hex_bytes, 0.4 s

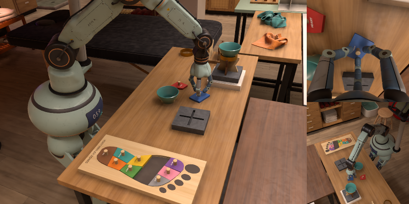R 167 684 1028, 0 100 0, 68 0 -74, 28, tips 0 -22 146, 19 11 146, -19 11 147. Base. Camera 1570, -4 58 81, 100 7 0

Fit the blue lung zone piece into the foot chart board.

7FE7FA867800800800CCC800800800800800800800800800800800800
